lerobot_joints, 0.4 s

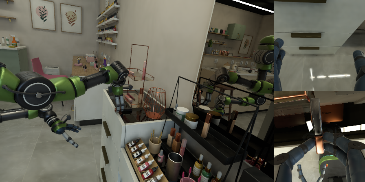R joints -27 57 45 32 -76 114, 723 155 879, 16 0 -99, -2 -100 0, 15, tips 0 -17 145, 12 15 147, -12 15 147. L joints 19 -17 105 58 -73 37, 502 226 675, 76 -5 -65, -8 -100 -2, 126, tips 0 75 145, 12 -74 147, -12 -74 147. Torso joints 495. Camera 503 -580 1231, 38 88 -30, 93 -36 11
{"right_j1.pos": -26.9, "right_j2.pos": 56.8, "right_j3.pos": 45.5, "right_j4.pos": 31.6, "right_j5.pos": -76.2, "right_j6.pos": 114.2, "right_grip.pos": 12, "right_thumb_x.pos": 0.0, "right_thumb_y.pos": -16.8, "right_thumb_z.pos": 145.5, "right_index_x.pos": 11.5, "right_index_y.pos": 15.5, "right_index_z.pos": 146.9, "right_middle_x.pos": -11.5, "right_middle_y.pos": 15.4, "right_middle_z.pos": 146.7, "left_j1.pos": 18.6, "left_j2.pos": -16.5, "left_j3.pos": 105.2, "left_j4.pos": 58.2, "left_j5.pos": -72.7, "left_j6.pos": 36.8, "left_grip.pos": 100, "left_thumb_x.pos": 0.0, "left_thumb_y.pos": 75.2, "left_thumb_z.pos": 145.4, "left_index_x.pos": 11.5, "left_index_y.pos": -74.1, "left_index_z.pos": 146.5, "left_middle_x.pos": -11.5, "left_middle_y.pos": -74.1, "left_middle_z.pos": 146.5, "t1.pos": 495.5}

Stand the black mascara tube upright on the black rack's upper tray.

{"right_j1.pos": -27.1, "right_j2.pos": 56.5, "right_j3.pos": 50.1, "right_j4.pos": 31.1, "right_j5.pos": -79.6, "right_j6.pos": 116.6, "right_grip.pos": 7, "right_thumb_x.pos": 0.0, "right_thumb_y.pos": -12.3, "right_thumb_z.pos": 144.5, "right_index_x.pos": 11.5, "right_index_y.pos": 11.6, "right_index_z.pos": 145.8, "right_middle_x.pos": -11.5, "right_middle_y.pos": 10.5, "right_middle_z.pos": 145.9, "left_j1.pos": 18.6, "left_j2.pos": -16.6, "left_j3.pos": 105.3, "left_j4.pos": 58.2, "left_j5.pos": -72.7, "left_j6.pos": 36.8, "left_grip.pos": 100, "left_thumb_x.pos": 0.0, "left_thumb_y.pos": 75.2, "left_thumb_z.pos": 145.4, "left_index_x.pos": 11.5, "left_index_y.pos": -74.1, "left_index_z.pos": 146.5, "left_middle_x.pos": -11.5, "left_middle_y.pos": -74.1, "left_middle_z.pos": 146.5, "t1.pos": 495.4}
